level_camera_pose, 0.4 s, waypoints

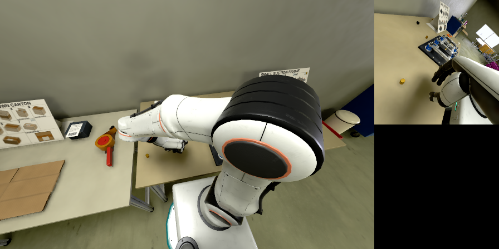R -73 610 336, 2 100 0, 95 -2 32, 32, tips 21 40 177, 34 93 178, 9 93 178, -14 57 94, -30 55 85. Base. Camera 725, 0 78 63, 100 0 0
R482652334502600500595498532032t500500500i500500500m500500500r500500500l500500500 B500500500

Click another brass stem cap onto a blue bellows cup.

R443659333500600500572500570032t499499500r500500499
